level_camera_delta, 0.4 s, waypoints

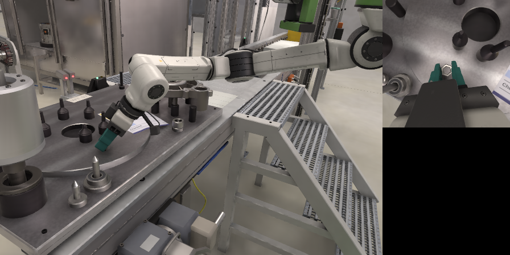R -225 383 674, -60 80 -1, -2 0 100, 27. Camera 587, 3 43 90, 100 -6 0

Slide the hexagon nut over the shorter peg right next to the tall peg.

R500455491500500500487
